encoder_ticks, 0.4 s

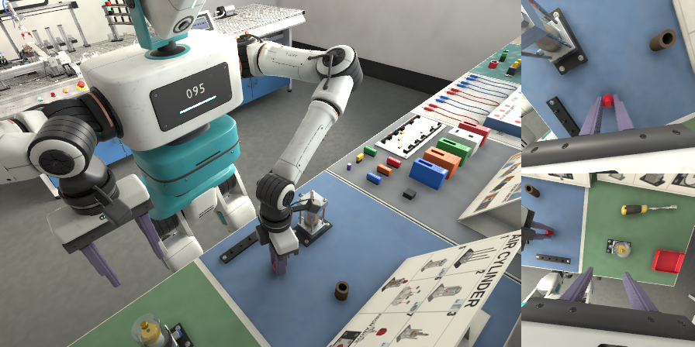R joints 139 73 -121 134 -70 92 63, 305 -288 233, 0 0 -100, -8 -100 0, 71. L joints 97 3 -121 92 -83 59 -29, 399 -22 21, 0 -1 -100, 91 -41 0, 25. Torso joints 335. Base. Camera 696 -318 684, -57 51 -65, 71 70 -7
3625,2874,668,3573,1256,3097,2762,71,3156,2078,674,3097,1107,2721,1721,25,335,0,0,2048

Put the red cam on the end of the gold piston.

3625,2875,668,3573,1256,3097,2762,71,3226,2101,722,3128,1169,2771,1854,0,335,0,0,2048
